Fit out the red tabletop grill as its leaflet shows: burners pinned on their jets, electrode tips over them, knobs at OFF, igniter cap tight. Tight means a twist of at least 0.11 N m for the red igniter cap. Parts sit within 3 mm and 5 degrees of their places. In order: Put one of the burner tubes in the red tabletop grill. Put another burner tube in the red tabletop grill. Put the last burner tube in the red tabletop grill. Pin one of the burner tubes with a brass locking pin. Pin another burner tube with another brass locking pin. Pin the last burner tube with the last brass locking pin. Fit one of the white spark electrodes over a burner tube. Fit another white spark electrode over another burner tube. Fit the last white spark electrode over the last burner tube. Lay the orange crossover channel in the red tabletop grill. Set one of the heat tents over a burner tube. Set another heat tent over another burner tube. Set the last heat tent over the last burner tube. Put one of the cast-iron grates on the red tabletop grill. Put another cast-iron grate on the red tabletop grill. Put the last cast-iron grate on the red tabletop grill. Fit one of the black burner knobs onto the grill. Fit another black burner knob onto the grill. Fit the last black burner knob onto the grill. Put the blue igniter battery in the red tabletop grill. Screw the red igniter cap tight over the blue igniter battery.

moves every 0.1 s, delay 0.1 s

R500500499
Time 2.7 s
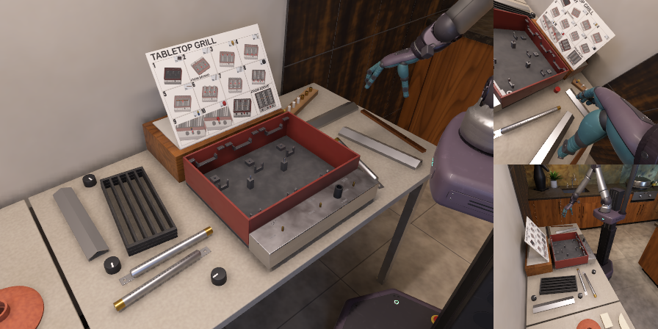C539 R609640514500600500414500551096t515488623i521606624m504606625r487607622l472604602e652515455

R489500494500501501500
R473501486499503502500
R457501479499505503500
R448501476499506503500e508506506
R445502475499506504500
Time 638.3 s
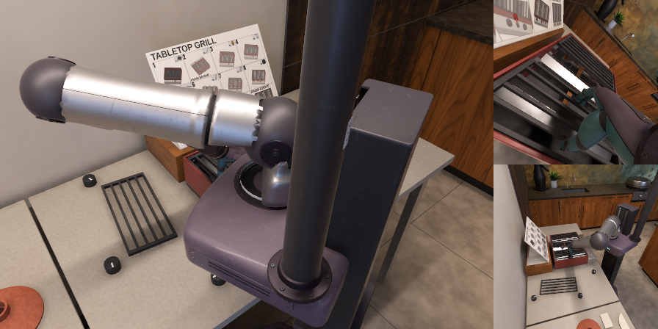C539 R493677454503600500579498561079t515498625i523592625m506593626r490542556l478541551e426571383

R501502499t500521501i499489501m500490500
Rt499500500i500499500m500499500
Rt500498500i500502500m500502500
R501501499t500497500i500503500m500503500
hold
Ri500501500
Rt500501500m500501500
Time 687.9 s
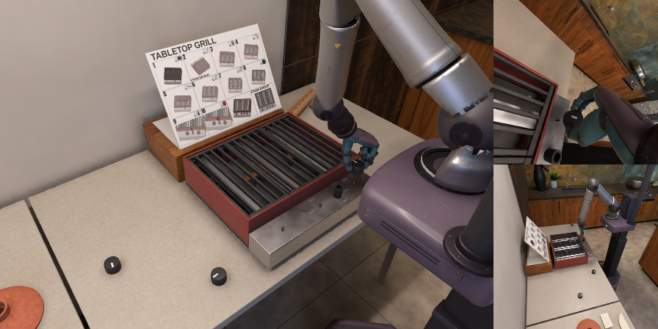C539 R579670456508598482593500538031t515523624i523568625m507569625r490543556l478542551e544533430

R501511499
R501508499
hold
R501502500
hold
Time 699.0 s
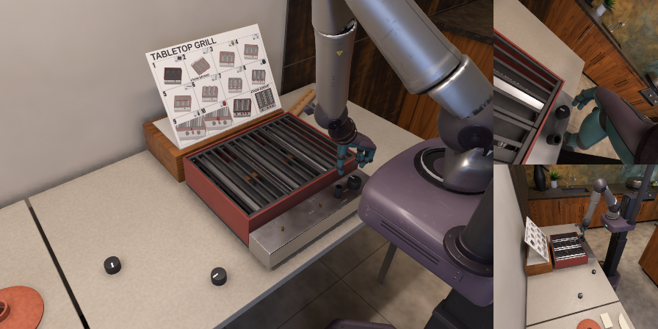C539 R571666450505600493582500557055t515512624i524582625m506582625r490540566l478539559e536530414

R446495469502477502500
R446495468502477502500
R447495469502477502500
R447495470501477502500e501495459
R451497474501477502500
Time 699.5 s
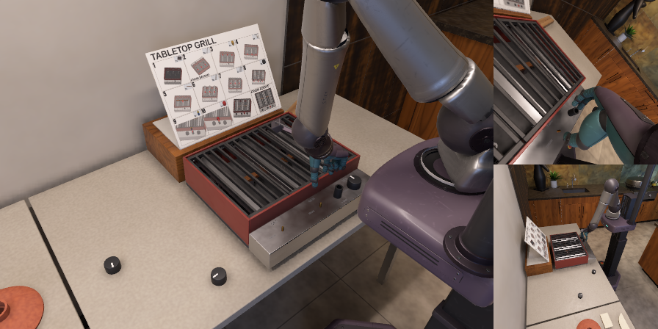C539 R549664438504600497560500580055t515512624i524582625m506582625r490540566l478539559e532528393

R456498477500477502500
R461500480500477501500
R463500481500478501500
R462500480500478501500
R462500480500478502500e501503475
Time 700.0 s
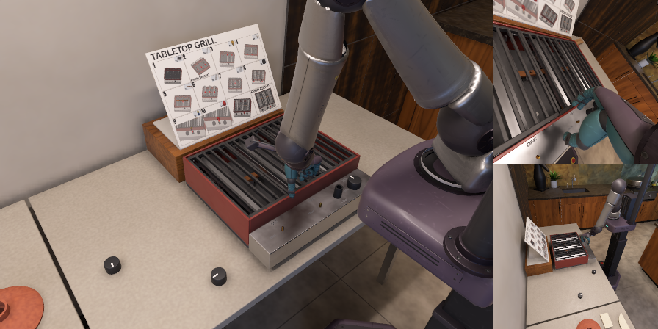C539 R529664429503600499529500596055t515512624i524582625m506582625r490540566l478539559e532527379

R462500480500478502500e501503475
R463500482500478502500e500504476
R464499482500478501500e501503479
R464499482500477501500e501504480
R463499482500477501500
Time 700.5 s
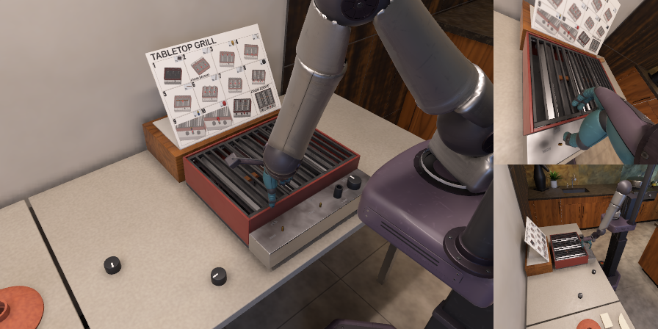C539 R513664422502600499498501600055t515512624i524582625m506582625r490540566l478539559e533528371

R463500481500478501500
R463501481500478502500
R462502481500478502500
R462504483500478501500e495513480
R461506486500478501500e493515481
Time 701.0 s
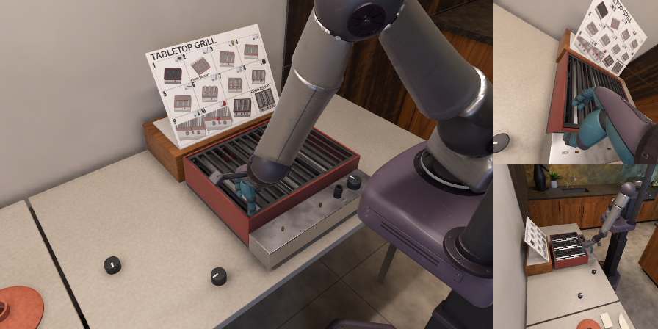C539 R499664415501600500470500596055t515512624i524582625m506582625r490540566l478539559e532530366

R461507488500478501500e492518483
R463507490500479501500e492516489
R474505493500485500500e494511494
R486502496500491500500e496506497
hold
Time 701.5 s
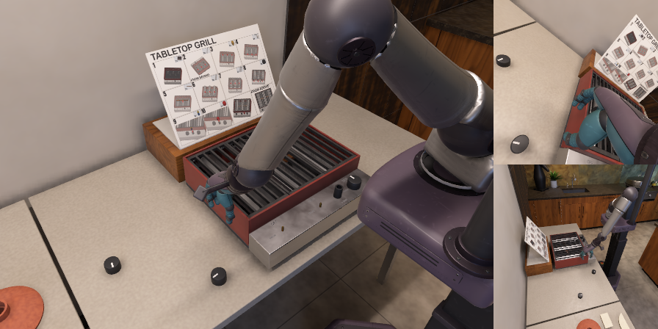C539 R485667411501600500446500584055t515512624i524582625m506582625r490540566l478539559e529536360

hold
hold
hold
R487502497500493501500
R474506494500486501500
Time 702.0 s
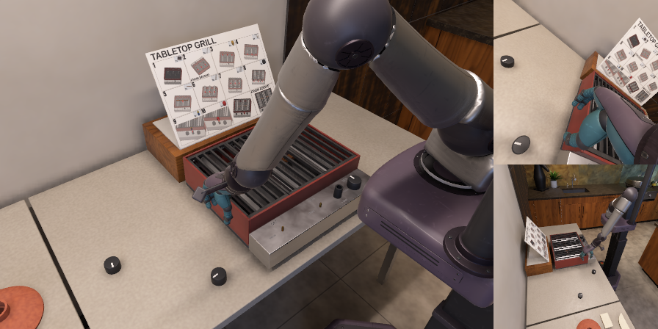C539 R484667411501600500444500583055t515512624i524582625m506582625r490540566l478539559e529537360

R462508491500481500500
R459508491500479500500
R458507490500478500500
R459506489500478501500
R458506489500478501500
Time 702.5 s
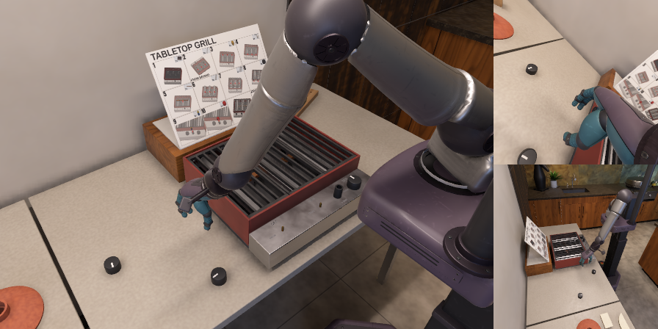C539 R469671407501600500424501565055t515512624i524582625m506582625r490540566l478539559e525539368

R459507489499478501500
R459508489499478501500
R459508490499478501500
R458511493500478501500
R456514495500478501500
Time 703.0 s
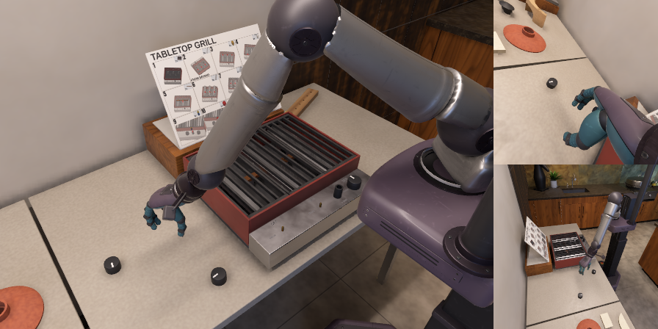C539 R451674403501600500408501539055t515512624i524582625m506582625r490540566l479539559e520544382

R455517496500478500500
R454518497500478500500
R454518498500478501500
R453518498499478501500
R453519499499478501500
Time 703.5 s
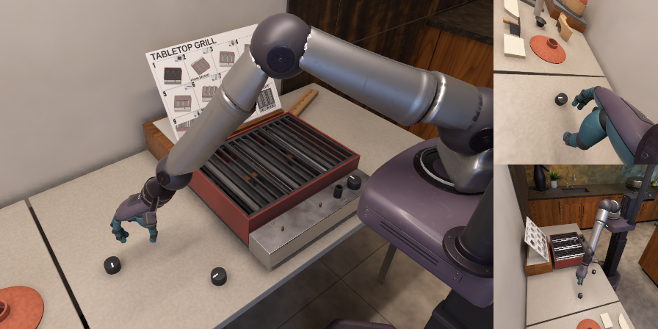C539 R433681401501600501400501509055t515512624i524582625m506582625r490540566l479539559e515557395

R454520498499479501500
R464520496500482501500
R474518493500486501500
R485515492500490501500
R490512492499493501500
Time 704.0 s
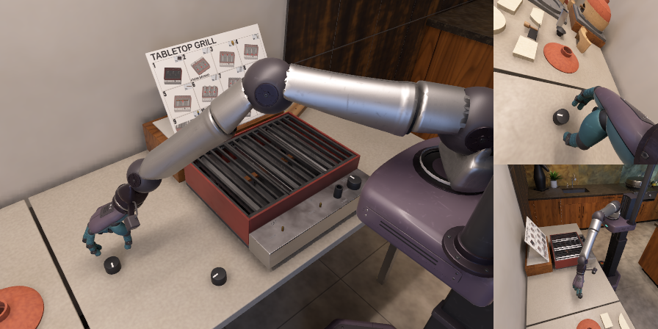C539 R416689400501600501401501483055t515512624i524582625m506582625r490540566l479539559e512579403

R495508494
R497505496
R499502498500499501500
hold
hold
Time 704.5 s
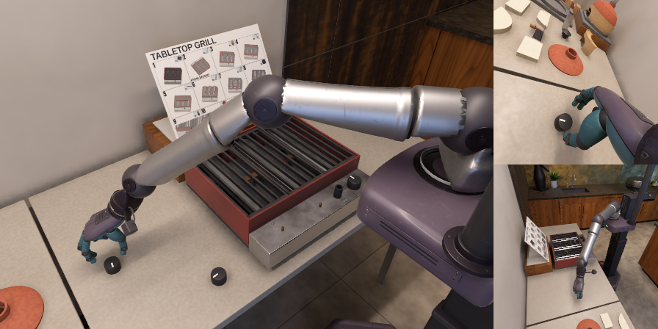C539 R414693398500600500402500478055t515512624i524582625m506582625r490540566l479539559e511587403

R502499500500500500500
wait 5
R501498500
R501497500
hold
hold
hold
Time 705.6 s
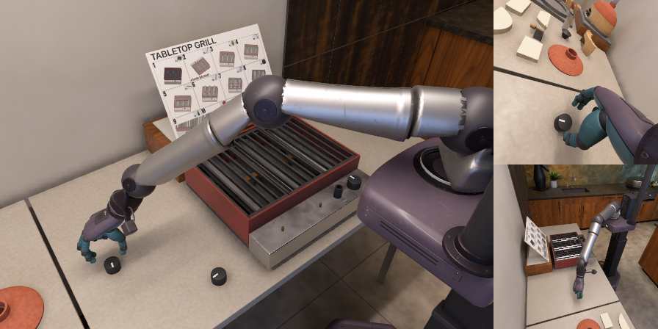C539 R414692398500600500402500478055t515512624i524582625m506582625r490540566l479539559e511587403

R502504500
R502510499
R502514499
R502514498
R502513499
R502512500
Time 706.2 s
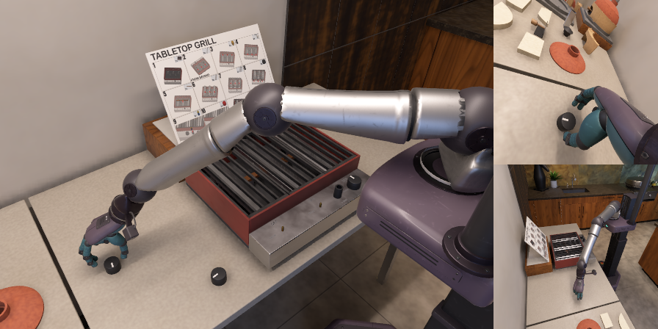C539 R414697398500600500402500478055t515512624i524582625m506582625r490540566l479539559e511591403

R501511500
R502511500
R501508500
R502506500
R501503500
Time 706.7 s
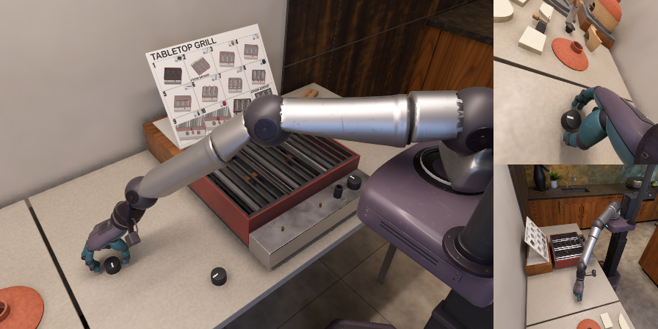C539 R414702398500600500402500478055t515512624i524582625m506582625r490540566l479539559e512597402

hold
R502501500
hold
hold
hold
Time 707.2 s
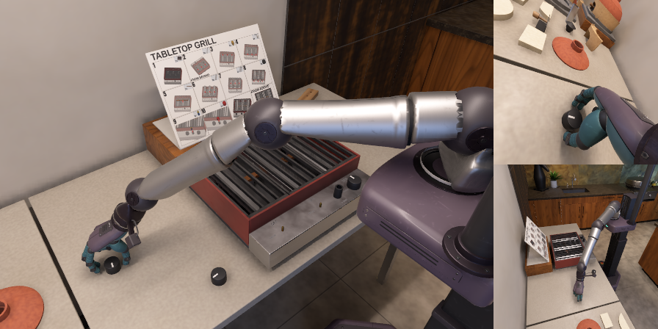C539 R414703398500600500402500478055t515512624i524582625m506582625r490540566l479539559e512598402

R502498500t500507500i499494500m500494500
R503498500t500506500i499495500m500495500
Ri500495500m500495500
Rt500504500i500495500m500495500
Rt500504500i500495500m500495500
Ri500495500m500495500
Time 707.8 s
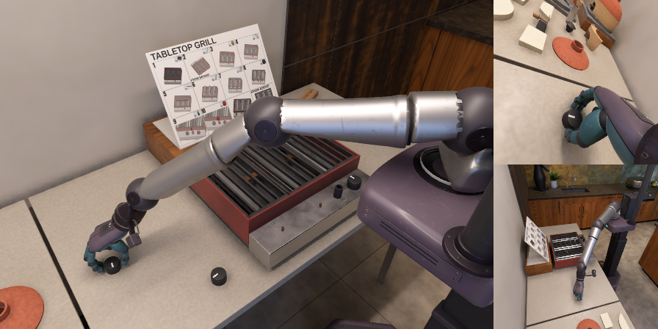C539 R414702398500600500402500478042t515518624i524575625m506575625r490540566l479539559e512598402

Rt500504500i500495500m500495500
Rt500504500i500495500m500495500
Rt500499500i500501500m500495500
Rt500501500i500499500m500499500
Rt501510498i499495499m500496498r500500499l500500499
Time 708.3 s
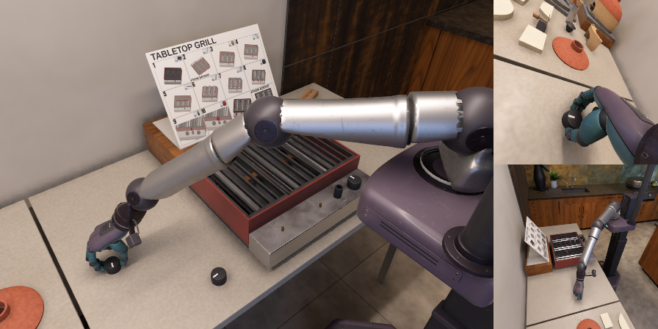C539 R414702398500600500402500478036t515519625i524571626m506569626r490540566l479539559e512598402

Rt502519496i499491498m500494497r500500497l501500497
Rt501514498i499494499m500495498
Rt501514497i499493498m500494498r500500497l501501497
Rt501514497i499492498m500493498r500500497l501501497
Rt501515497
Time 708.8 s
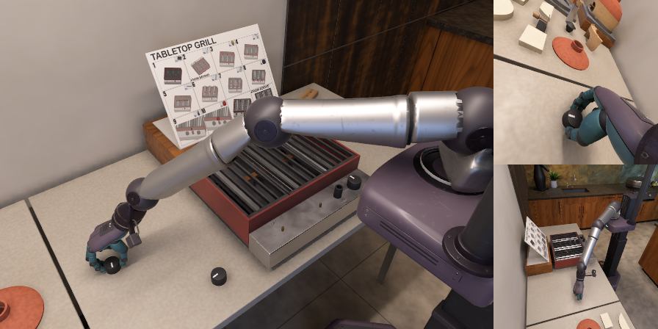C539 R414702398500600500402500478032t515522624i524570625m506569625r490540562l479539556e512598402

Rr500500497l500500498
Rt501516496r500500497l500500498
Rm499492497
Rr499501498l500501498
Rt501516496i499491498
Rt500517496
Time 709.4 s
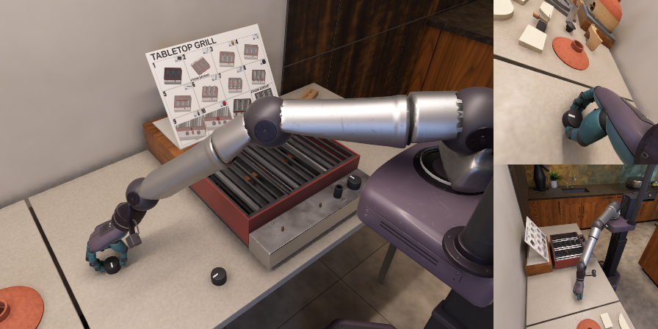C539 R414702398500600500402500478032t515523624i524570625m506569625r490540558l479540552e512598402

R502497499m500491497r500501499l500501499
R502494499t500518496
R502490499i499490498r500501499
R501488500t501519495r500502499
R505484501500502500500
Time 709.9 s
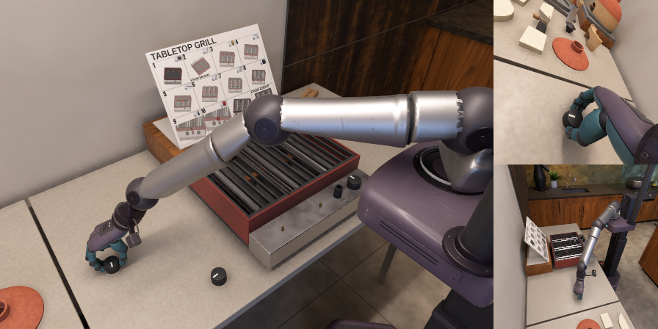C539 R414701398500600500402500478032t515523624i524569625m506569625r490541556l478541551e512596403

R512477504500505500500t502520495m500490497
R519470506500508500500
R523466507500510500500
R528467505500512500500
R533470503500516500500
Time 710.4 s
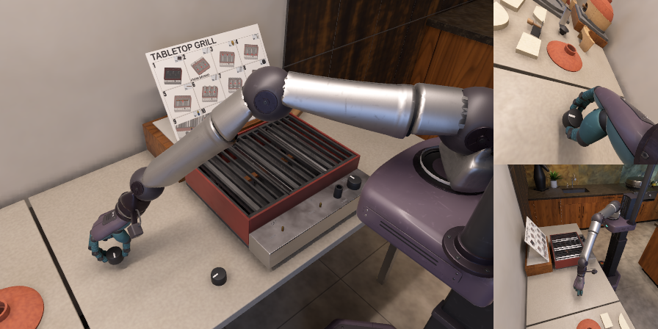C539 R419693399500600500401500485031t515523624i524569625m506569625r490543556l478541551e512581404

R539474502500519499500
R542477501500522499500
R543479502500523499500
R544480502500523500500
R544480503501523500500
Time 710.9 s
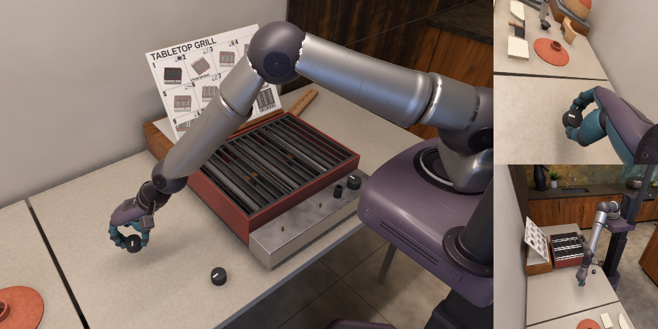C539 R433682400500600500401500511031t515523624i524569625m506569625r490543556l478541551e514560396

R544479504501522500500
R544478503501522499500
R544478502500522499500e517475447
R544480502500523499500e518481444
R543484505500524500500
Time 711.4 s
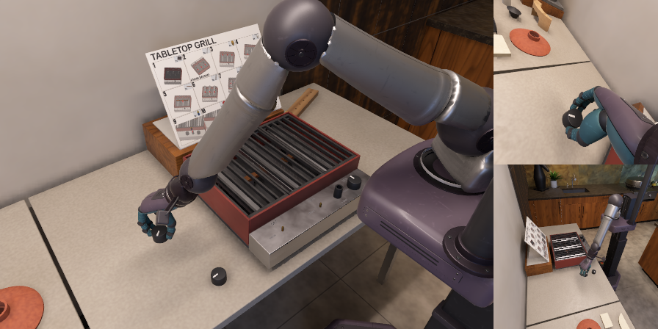C539 R450674401500600500409500541031t515523624i524569625m506569625r490543556l478541551e519546378

R543489509501524500500
R543492512501524500500
R543494513500524499500
R543494513500524499500
R542494512500524500500
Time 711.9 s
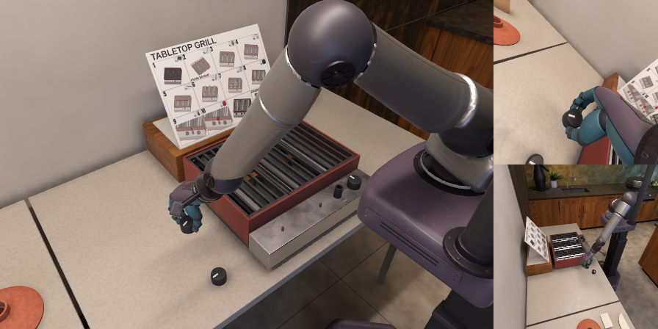C539 R467670404500600500427500568031t515523624i524569625m506569625r490543556l478541551e526543358

R540492511501524500500
R540491512501524500500
R540490513501524500500
R541491514501524500500
R542492514500524500500
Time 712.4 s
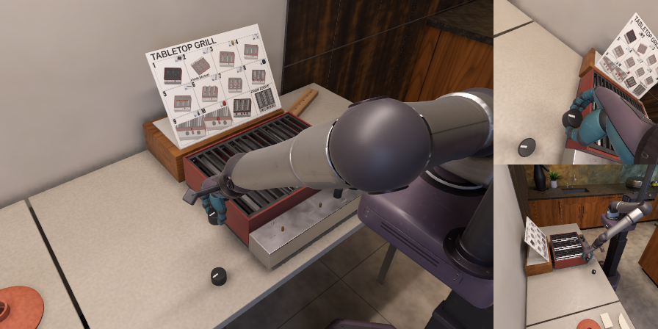C539 R485667409500600500457501590031t515523624i524569625m506569625r490543556l478541551e537562325

R535494512500520500500i498490497
R523496508500513500500
hold
hold
hold
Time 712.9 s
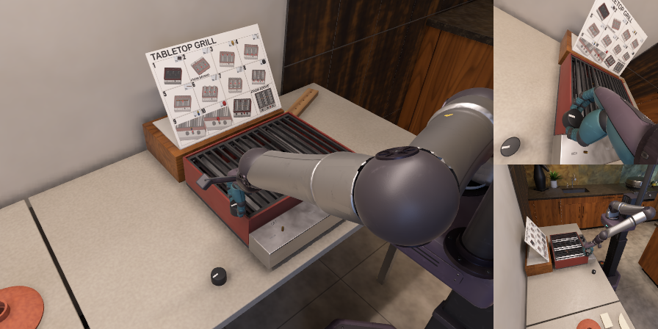C539 R496665413500600500477500597031t515523624i524569625m506569625r490543556l478541551e541567320

hold
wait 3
R501501501
hold
hold
hold
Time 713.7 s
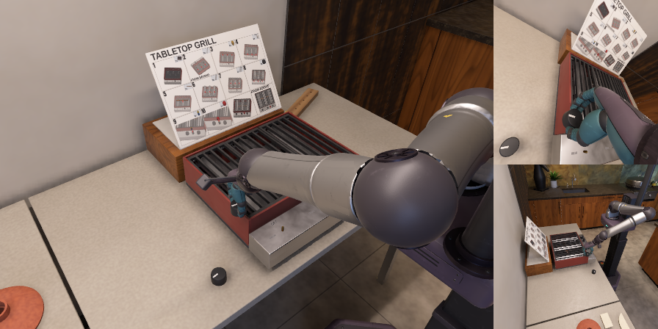C539 R496665413500600500477500597031t515523624i524569625m506569625r490543556l478541551e541567321

hold
R514497504500507500500
R527495508500515500500
R536495512500521500500e509520488
R536497513500523500500
R534499513500522500500
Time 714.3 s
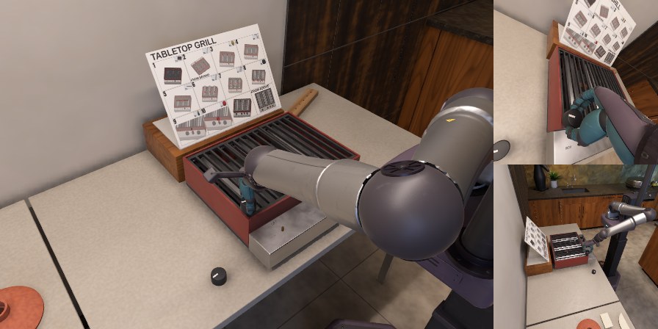C539 R503664415500600500492500600031t515523624i524569625m506569625r490543556l478541551e542570319

R534500514500522500500
R534500514500522500500
R534500514500523500500
R533500513500523499500e495515501
R533499512500522499500e494514503
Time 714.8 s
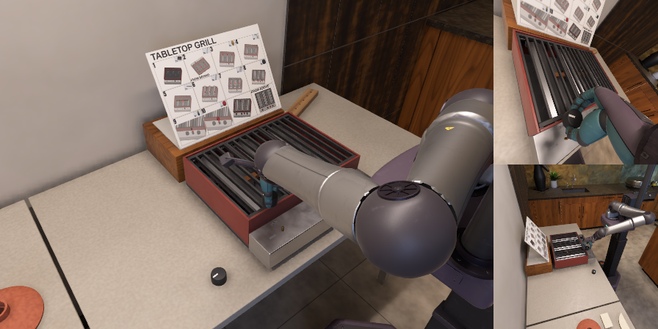C539 R517664421500600500523500597031t515523624i524569625m506569625r490543556l478541551e542576317

R533499513500522499500e492513504
R534499513500522500500
R533499513500522500500
R533499512500522500500
R533498512500522500500
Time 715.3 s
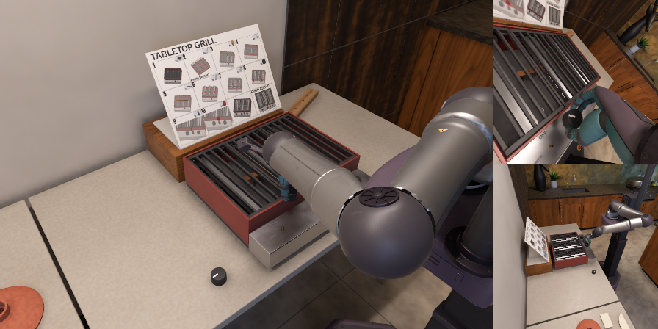C539 R531664426500600500554500584031t515523624i524569625m506569625r490543556l478541551e537580321

R534499513500522500500e484507516
R532502513500522500500
R529506513500522500500
R527509512501523500500
R526511512501523499500
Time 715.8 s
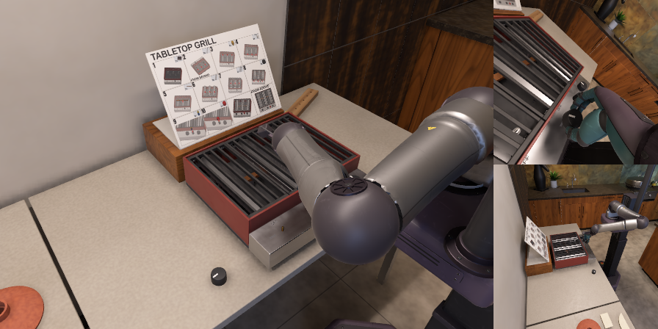C539 R542665430500600500575500566031t515523624i524569625m506569625r490543556l478541551e532582326

R526511512501522499500e481515524
R525511512500521499500e481515524
R519512508500515500500
R511511505
R505510502
